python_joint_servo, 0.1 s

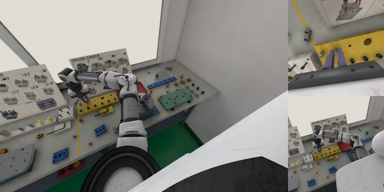R joints 24 90 -92 79 90 -88 55, 819 155 901, 0 -1 -100, 0 -100 1, 12. Torso joints 659. Base. Head -26 49. Camera 241 -34 1448, 60 -29 -75, -44 -90 0
arm.servo_j([0.426, 1.563, -1.602, 1.380, 1.567, -1.543, 0.957])
arm.gripper.move(0.012)
torso.move(0.659)
base.move(0.000, 0.000, 0.000)
head.move(-0.450, 0.849)

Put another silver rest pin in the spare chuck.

arm.servo_j([0.428, 1.579, -1.583, 1.382, 1.579, -1.564, 0.957])
arm.gripper.move(0.000)
